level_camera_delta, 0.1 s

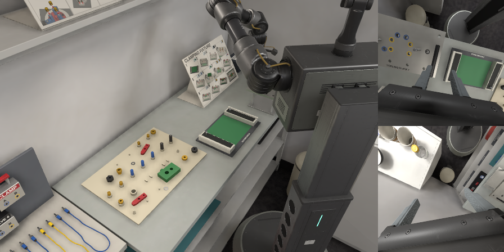R 954 605 1362, 0 100 0, -99 0 -11, 110. L 353 805 1390, 14 99 -10, -56 0 -83, 44. Base. Camera 1043, 0 63 78, 100 0 0

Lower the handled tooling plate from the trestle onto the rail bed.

R502502500500500502500 L500500500 B500500500
